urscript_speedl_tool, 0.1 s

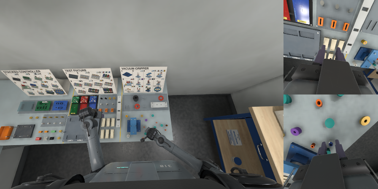R 75 946 -58, 0 100 0, 73 0 -68, 31. L -353 822 77, 0 100 0, 100 0 3, 36. Base. Camera 980, 0 95 31, 100 0 0

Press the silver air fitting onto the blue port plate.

speedl(in_tool([-0.009, 0.001, 0.046, 0.00, 0.00, 0.00]), a=5) # right
rq_move(172) # right
speedl(in_tool([0.000, 0.000, 0.000, 0.00, 0.00, 0.00]), a=5) # left
rq_move(158) # left
set_base([0.000, 0.000, 0.00])
